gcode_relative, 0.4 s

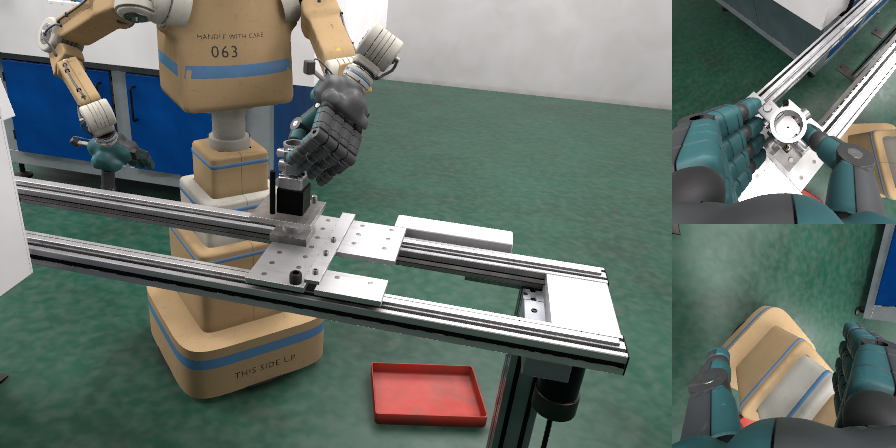R -73 -306 636, -37 24 -90, -65 62 44, 156, tips 0 -96 181, 43 93 184, 14 93 184, -14 93 184, -43 93 184. L 650 -104 934, 0 -63 -77, -100 1 -1, 51, tips 0 36 180, 43 -41 183, 14 -41 183, -14 -41 183, -43 -41 183. Camera 1681 -661 1367, -76 48 -44, 51 86 5

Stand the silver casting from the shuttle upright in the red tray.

T2 G91 G1 X0.4 Y0.1 Z6.4 A0.0 B0.0 C0.0 S34.6
T2 M100 (thumb) 0.0 -10.6 -4.3
T2 M100 (index) 0.0 6.4 -0.6
T2 M100 (middle) 0.0 6.4 -0.6
T2 M100 (ring) 0.0 6.1 -1.4
T2 M100 (little) 0.0 4.3 -1.1
